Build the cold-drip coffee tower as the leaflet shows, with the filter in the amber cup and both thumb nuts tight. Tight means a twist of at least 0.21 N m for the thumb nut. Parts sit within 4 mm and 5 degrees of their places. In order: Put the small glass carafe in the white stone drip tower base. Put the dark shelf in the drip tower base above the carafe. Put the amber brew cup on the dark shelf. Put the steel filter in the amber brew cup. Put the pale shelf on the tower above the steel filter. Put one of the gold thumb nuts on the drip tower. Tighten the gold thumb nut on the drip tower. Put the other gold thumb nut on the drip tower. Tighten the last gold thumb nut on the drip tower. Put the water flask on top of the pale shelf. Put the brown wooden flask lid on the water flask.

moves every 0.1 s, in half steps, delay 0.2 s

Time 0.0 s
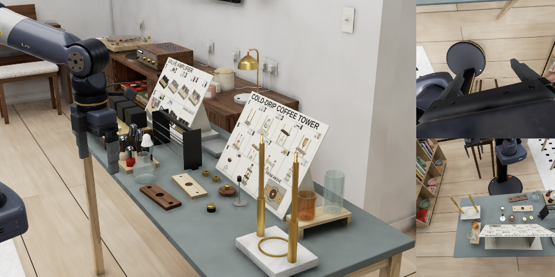C521 R440614503500600500568500426110e367526534

hold
B502498500
B509492500
B518483500
B527474500
B534468500
B540462499
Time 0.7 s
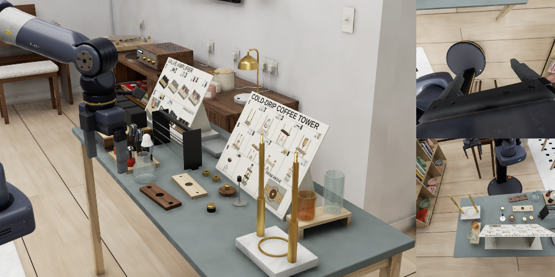C521 R447614503500600500568500426110e372526534

B545458499
B547456500
B547456500
B546456500
R500500500 B543460499
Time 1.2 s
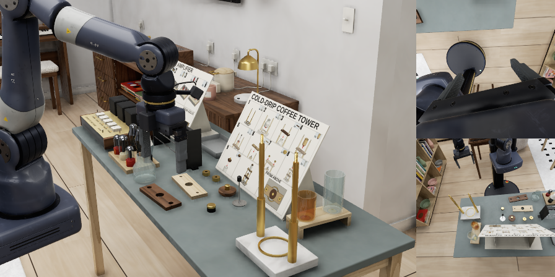C521 R479614502500600500568500426110e402526534

B539464499
B531470500
B524476500
B516485500
B508494500
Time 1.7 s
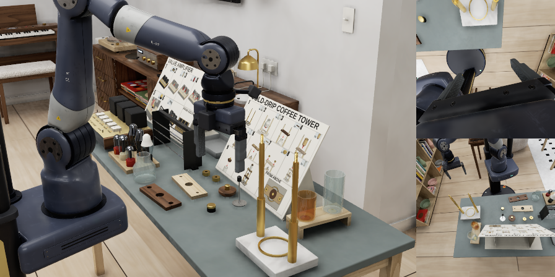C521 R507614501500600500567500426110e432526533

hold
hold
hold
hold
hold
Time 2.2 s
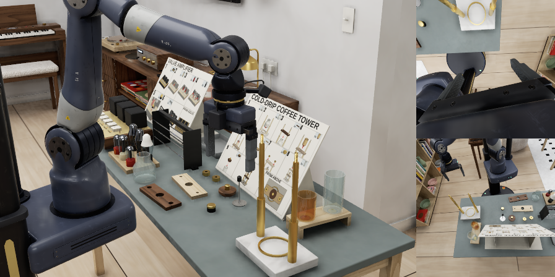C521 R511614501500600500567500426110e438526533

hold
R500506500
R500516500e500518500
R500530500e498534500
R498540500e498542500
R500548500e502542500
R500554502e504544498
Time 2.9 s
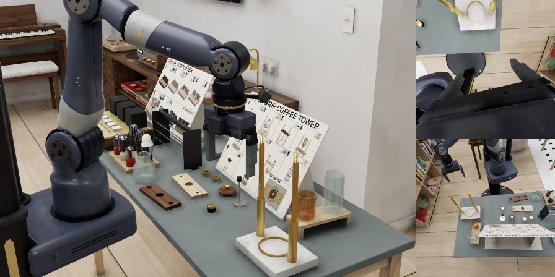C521 R511618501500600500567500426110e438530533

R500548502e502544500
R498540500e498542500
R498538500e498542500
R500542500e500542500
R500540500e500542500
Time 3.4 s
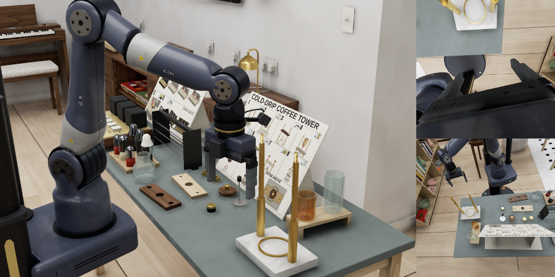C521 R511631501500600500567500426110e439541533

R500542500e500542500
R500542500e500542500
R500540500e500542500
R500540500e500542500
R498540502e498542500
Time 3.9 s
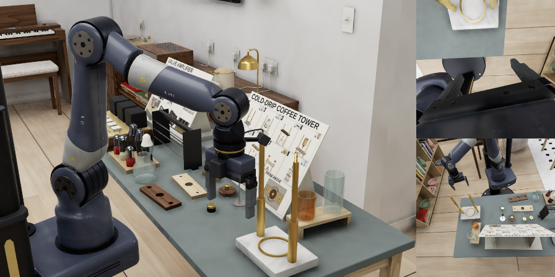C521 R511642501500600500567500426110e439553533

R498532502e496540502
R500520500e496532502
hold
hold
hold
